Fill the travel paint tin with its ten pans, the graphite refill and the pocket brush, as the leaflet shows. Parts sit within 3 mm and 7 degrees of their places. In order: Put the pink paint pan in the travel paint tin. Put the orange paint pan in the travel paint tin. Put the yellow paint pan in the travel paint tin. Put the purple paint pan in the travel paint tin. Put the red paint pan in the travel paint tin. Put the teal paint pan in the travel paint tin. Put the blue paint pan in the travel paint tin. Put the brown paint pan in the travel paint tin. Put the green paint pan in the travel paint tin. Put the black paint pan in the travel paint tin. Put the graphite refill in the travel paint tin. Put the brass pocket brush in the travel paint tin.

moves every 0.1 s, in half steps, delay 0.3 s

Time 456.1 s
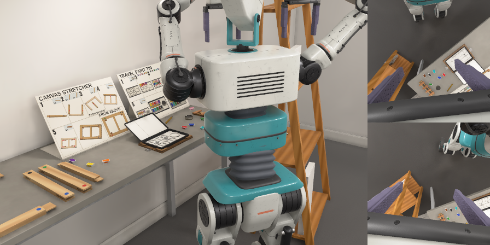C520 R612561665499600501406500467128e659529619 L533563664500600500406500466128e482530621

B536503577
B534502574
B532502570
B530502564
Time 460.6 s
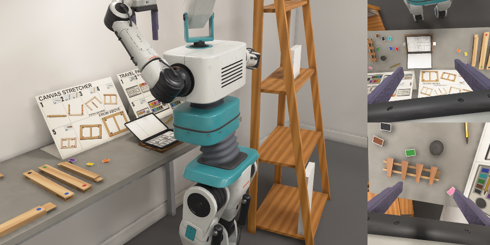C520 R516659775500600501421500561128e578599732 L456562667500600500446500416128e441530602

R466512544500530500460
R462516551500536500500
R462516551500538500460
R466516550502538500460
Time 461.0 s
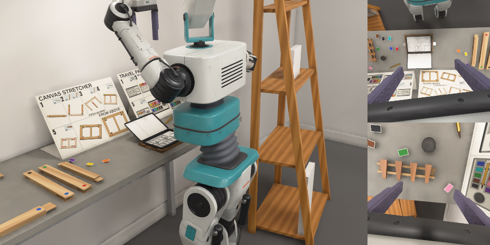C520 R513660779501600501428500570128e573603733 L456562667500600500446500416128e441530602

R469524548504538501460
R473534541502538500467
R482540525502528500500
R494542511502518498500
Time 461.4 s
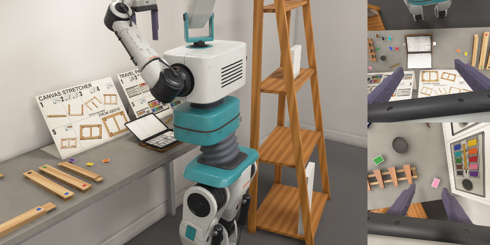C520 R505664790500600500451500587055e557607735 L456562667500600500446500416128e441530602

R501536504
R502524502502502500500
hold
R500502500
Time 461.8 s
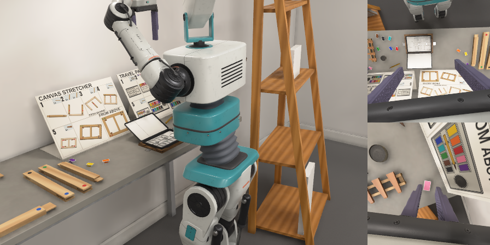C520 R502672794501600499468501595033e547609735 L456562667500600500446500416128e441530602

hold
hold
R500510498
R503520495
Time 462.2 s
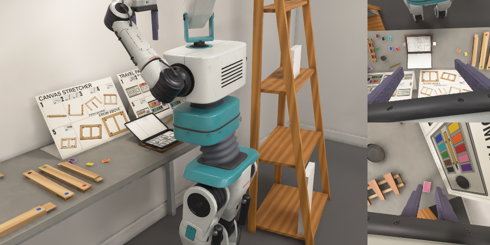C520 R502675795501600500468500595033e547610735 L456562667500600500446500416128e441530602

R503526495
R503526497
R503522497
R502516498
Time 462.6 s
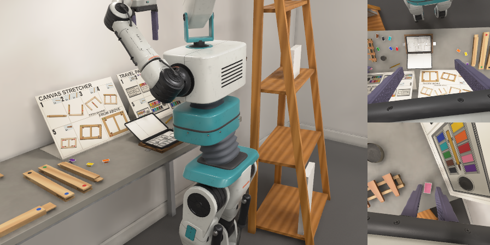C520 R503677794501600500468500595033e548611735 L456562667500600500446500416128e441530602

R500508500
hold
R498500500502500500500
hold
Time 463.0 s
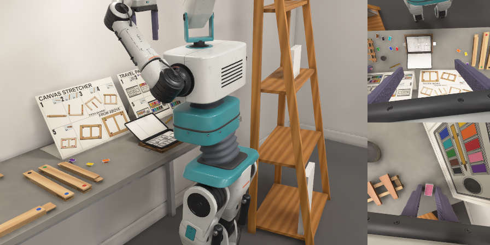C520 R503682793501600500468500595033e549612734 L456562667500600500446500416128e441530602

hold
R502500500500500500481
hold
R500500500
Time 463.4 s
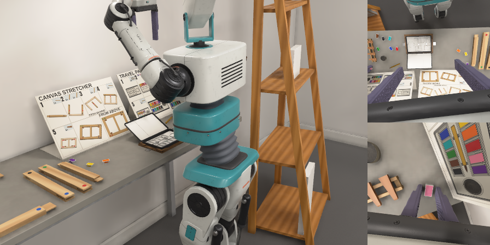C520 R503682793501600501468499595033e549613734 L456562667500600500446500416128e441530602

hold
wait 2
R500494500
R500468500
R502436500
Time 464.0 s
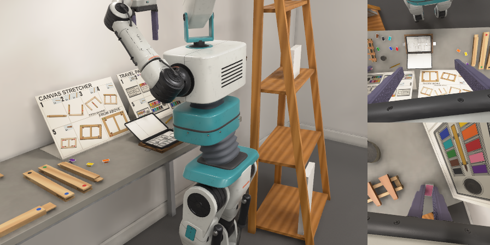C520 R503682793501600501468499595018e549613734 L456562667500600500446500416128e441530602

R502410500498496500500
R500398500498490500500
R500398498498480500500e495468511
R497408493500468500500
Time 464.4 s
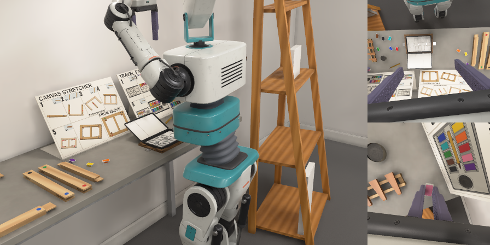C520 R503672793500600501468499595018e551610735 L456562667500600500446500416128e441530602

R493428478500462500500
R486450462500464498500
R490476471498478498500
R496494489
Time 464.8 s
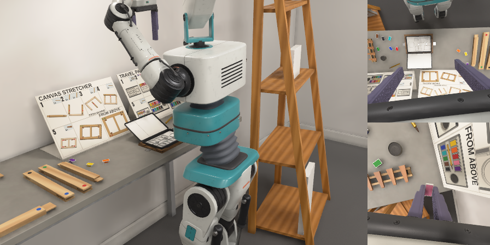C520 R503651792500600502451499587018e551603737 L456562667500600500446500416128e441530603

hold
hold
R490498473500484500500e523490499
R478498444502468500500e539482500
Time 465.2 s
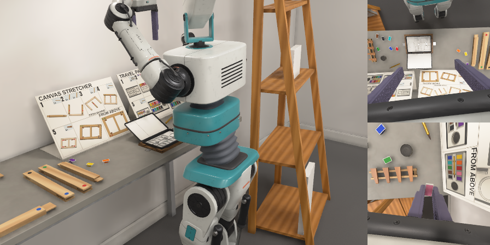C520 R501646787501600501439500580018e552602738 L456562667500600500446500416128e441530603

R472502424500462500500e537488498
R470510414498462502500
R466512411498462502500
R466512411498462500500
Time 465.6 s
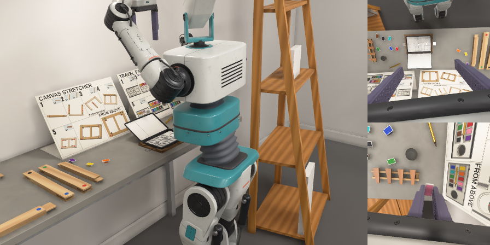C520 R498646780501600503428499569018e556600738 L456562667500600500446500416128e441530603

R467510409498462500500e500500500
R465510408498462500500e496498501
R467510409498462502500
R467512409498462502500
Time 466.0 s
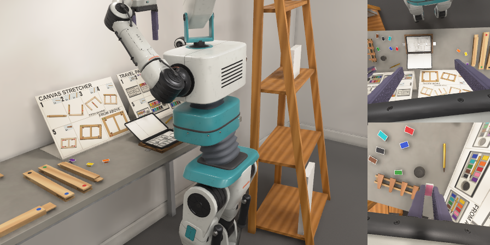C520 R491649760500600502411499546018e560601737 L456562667500600500446500416128e441530603

R464512410498462500500e473512500
R464510410498462500500e465504502
R466508411498462500500e463506502
R469510409498462500500e459504501
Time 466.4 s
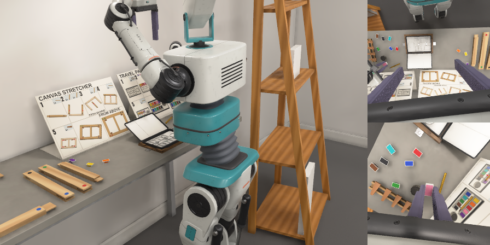C520 R484651740499600502402499519018e558602737 L456562667500600500446500416128e441530603

R469510409498462500500e453502500
R466510411500462500500e449496501
R466512411500462500500e445502498
R466510413498462502500e438502493
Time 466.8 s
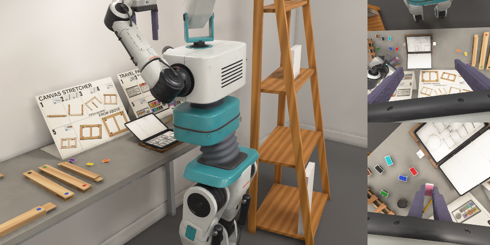C520 R477653721500600501401500490018e549603737 L456562667500600500446500416128e441530602

R467512415498462502500e437498490
R471514420498462500500
R473520428500462500500
R476528440500462500500
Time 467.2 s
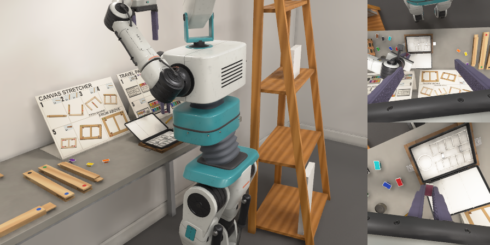C520 R470655701499600501408500461018e537603736 L456562667500600500446500416128e441530602

R483552455498462502500
R490572471498464502500
R495572485500474500500
R499558496500484500500
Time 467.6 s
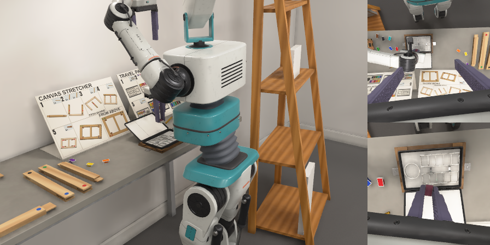C520 R465661687499600501423500436018e524605732 L456562667500600500446500416128e441530602

R502540500500492502500
R502524502
R500512500
hold
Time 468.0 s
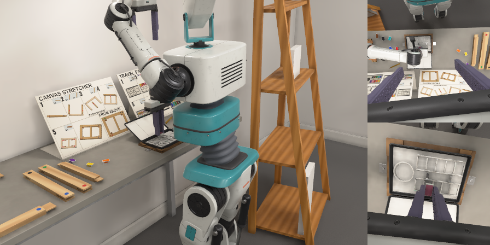C520 R464675684499600500435500424018e522611730 L456562667500600500446500416128e441530602

hold
hold
R504498499
R507498497
R504504499
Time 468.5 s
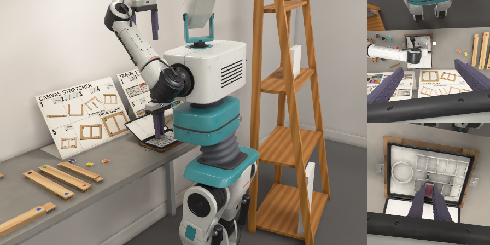C520 R464678684499600500436499424018e524613730 L456562667500600500446500416128e441530602

R500508500
R500506500
R500502500
hold
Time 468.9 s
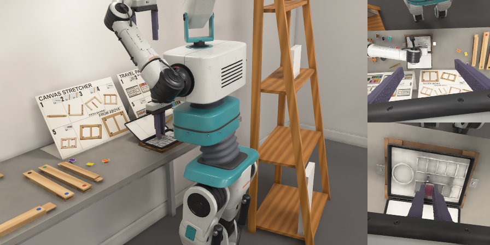C520 R465678684499600500436499424018e524613730 L456562667500600500446500416128e441530602

hold
R500502500500500498522 L488526491500494500460e480502481
R500498500 L474554480500486500460e457510464
R500474500 L463574473500482500460
R500446502 L459582471500480500500
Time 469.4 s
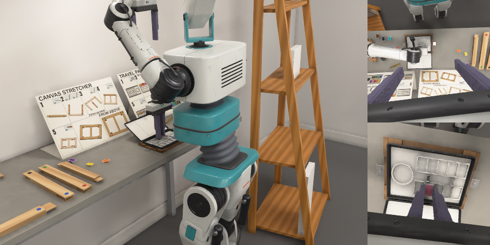C520 R465678684499600500436499424018e524613730 L456562667500600500446500416128e441530602

R504426509 L458586468500478500500
R511418517 L456586466500478498460
R520438539500500500500 L456588466500480500460
R529466564 L458588466498480500460e460532456
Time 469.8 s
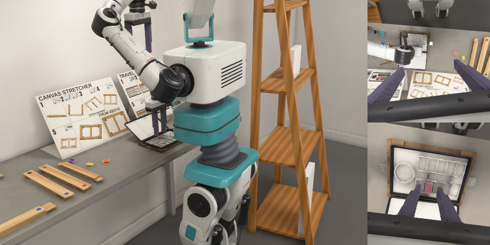C520 R465673684499600500435500424040e523611730 L449577662500600500457500410114e429534594

R539486582 L460588469498478500500e466530458
R545496592 L460588469500478500500
R548500597 L458588466500478500500
R548500597 L456588466500478500500
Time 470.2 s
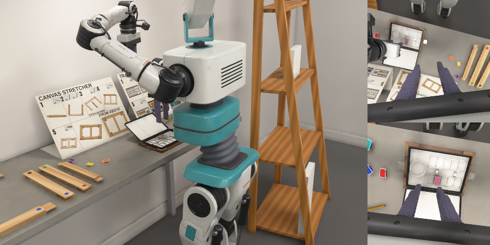C520 R469659692499600500435499424040e530603735 L439597655500600500472500404033e419542584

R541500585 L456588466500480500500
R531502564 L458586466500480500500
R517502536 L458586466500478500500e483534466
L458586466500478500500
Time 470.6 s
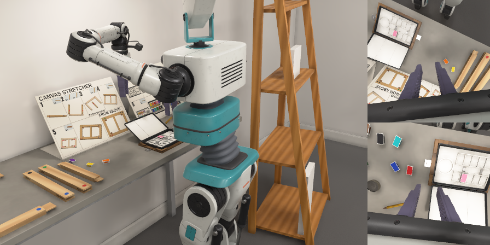C520 R479659713499600500436499424040e549598739 L430616647500600500488500401033e412551575

L458586466500478500500
L458588466500478500500
R500500500 L460586469500480502500
L462584469500480502500
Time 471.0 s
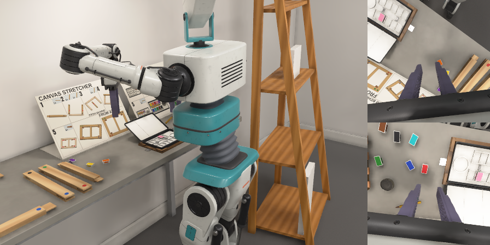C520 R483659722499600500436499424040e556596738 L421636640500600500505500400033e408560567

L463586471500478500500e495534478
L465590474500478500500
L479576483500486502500
L493556494500492502500
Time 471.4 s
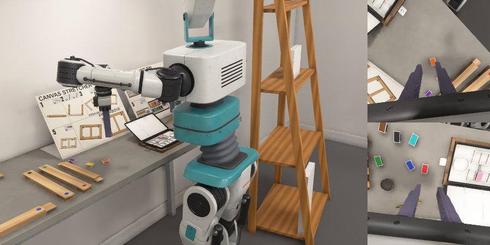C520 R483659722499600500436500424040e556596738 L412655633500600500520500402033e405569561

L500536500
L500522500
L500510500
hold
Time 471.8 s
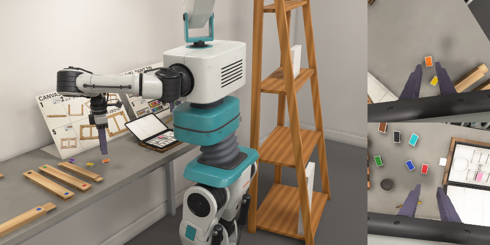C520 R483659722499600500435500424040e556596739 L408671629500600499532499405033e404576560

hold
L502508500
L502518500502500498500
L502526500
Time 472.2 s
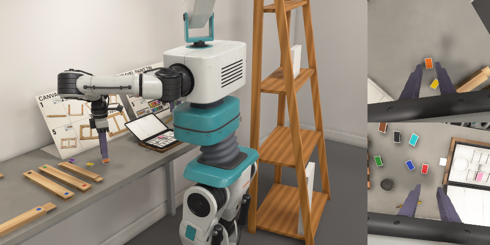C520 R483659722499600500435500424040e556596739 L408674629500600499532499405033e404578561

L502528498
L502522500
L500516500
hold
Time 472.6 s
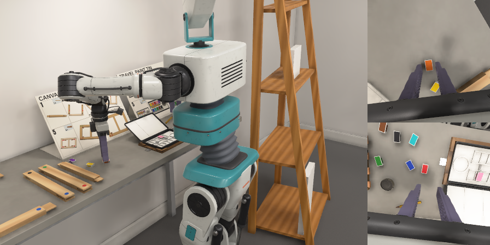C520 R483659722499600500435500424040e556596739 L408678629501600500532500405033e404580561

hold
L500500502
hold
L500500500500500500481
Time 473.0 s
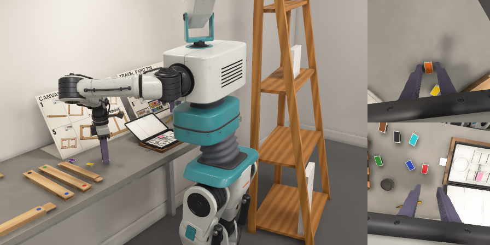C520 R483659722499600500435500424040e556596739 L408681629500600500532500405033e404582561

hold
hold
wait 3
L500496500
L500478500500502500495
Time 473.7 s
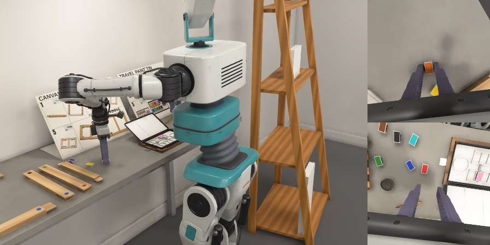C520 R483659722499600500435500424040e556596738 L408681629500600500532500405019e404582561

L506460501500504500500
L537450510500516500500
L562452516500526500500e502468519
L548472513498520500500
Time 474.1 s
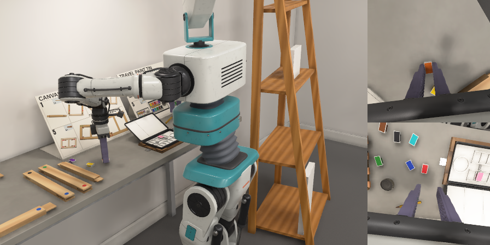C520 R483659722499600500435500424040e556596739 L408679629500600500532500405018e404581561

L518492504498508500500
hold
hold
L540488513500514500500
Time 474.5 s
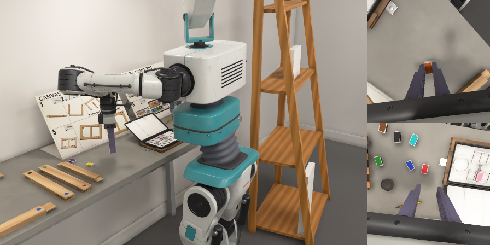C520 R483659722499600500435500424040e556596739 L417670632500600500518500402018e405575563

L578478525500530500500
L596474531500536500500
L595474535500536500500
L587480542500536500500
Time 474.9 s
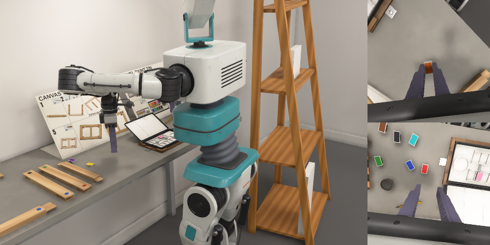C520 R483659722499600500435500424040e556596739 L421669633501600500514500401018e405575565

L576484554500536498500
L563492567500536498500
L551500577500536500500e532504587
L538508586500536500500e537508584
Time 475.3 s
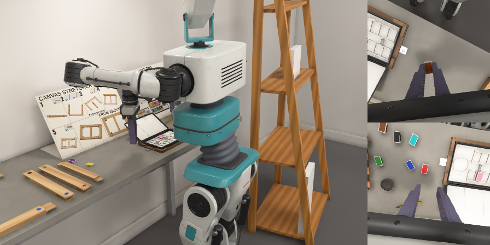C520 R483659722499600500435500424040e556596739 L441664641499600500486500401018e407573579

L529516592500536498500
L520524595502536498500
L516530587504534501500
L510540556504526501500
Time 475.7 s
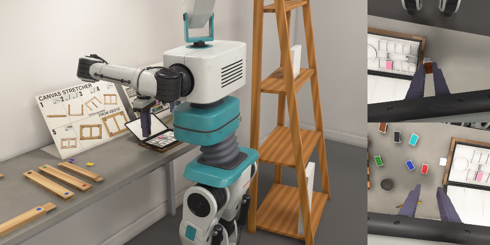C520 R483659722499600501435500424040e556596739 L452664657500600499460499408018e414574598

L503550523502516500500
L499542506
L498526500
L498512500
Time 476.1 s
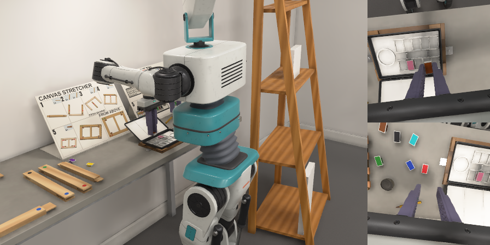C520 R483659722499600500435500424040e556596739 L456670674500600499439499421018e422581611

hold
L498500500500500500500
hold
L500500500
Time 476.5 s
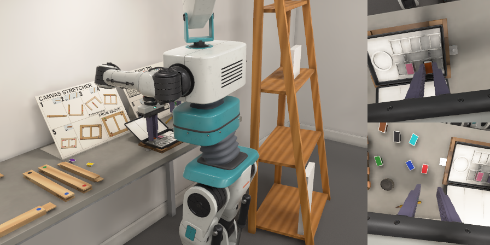C520 R483659722499600500435500424040e556596739 L456677675500600500436500423018e423585612

L502502498
L505504497
L504506499
L502508500
L500506500
hold
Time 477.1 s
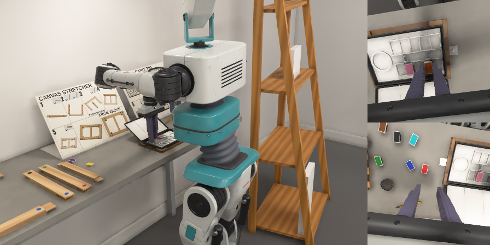C520 R483659722499600500435500424040e556596739 L456677675500600500436500423018e423585612

hold
L500504498500500500522
hold
hold
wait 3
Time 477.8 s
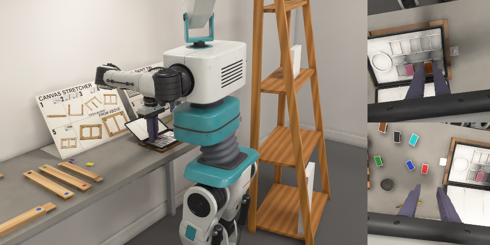C520 R483659722499600500435500424040e556596739 L456678675500600500436500423018e423586612

hold
hold
L500486502
L500462502
L500442500500490500500
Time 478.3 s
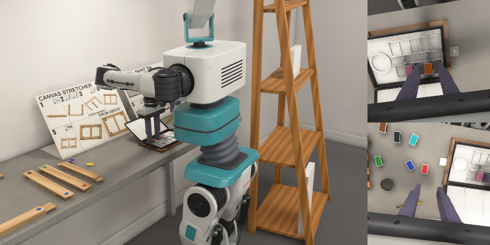C520 R483659722499600500435500424040e556596739 L457679674500600500436500423040e423586612

L498432500500476500500
L484436497500466500500
L463448492500462500500
L446464486500462500500
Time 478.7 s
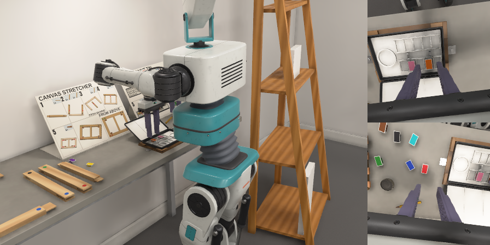C520 R483659722499600500435500424040e556596739 L457669675500600500441500419040e422582612

L438480484498462500500
L432492483498462500500
L422498483500462500500
L416500482500462500500
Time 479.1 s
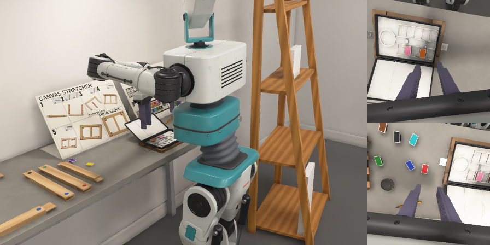C520 R483659722499600500435500424040e556596739 L448659672500600500466500406040e419575606

L416502480500462500500
L417502478500462500500e483494466
L417500478500462500500
L420498474500462502500
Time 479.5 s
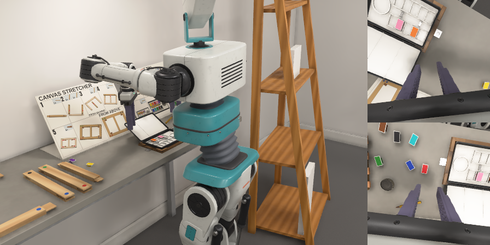C520 R483659722499600500435500424040e556596739 L431659668500600500494500400040e414575598

L427498468500462500500
L437496460500462500500
L445496453500462502500
L453494445500464502500
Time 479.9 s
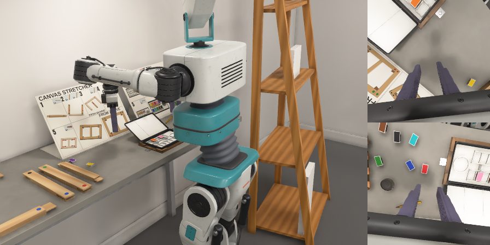C520 R483659722499600500435500424040e556596739 L413659663500600500523500403040e410574591

L461492434500464500500
L469492426500462500500
L474494421498462500500
L476494423498462500500
